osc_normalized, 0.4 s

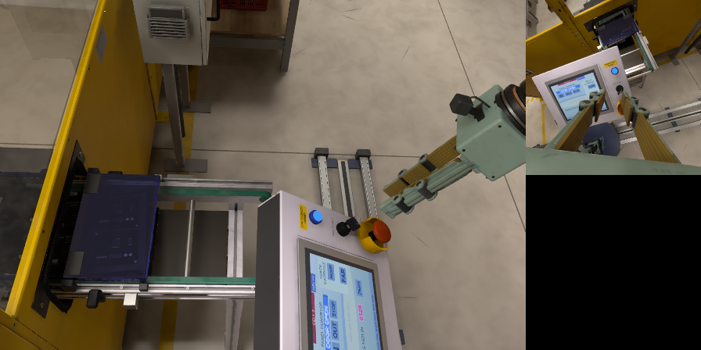R 491 282 493, -6 48 -88, 87 -40 -28, 42. Camera 88 595 1171, 55 -8 -83, -3 -100 8

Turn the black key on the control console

[0.007, 0.079, -0.297, 0.053, 0.126, -0.431, 0.59]
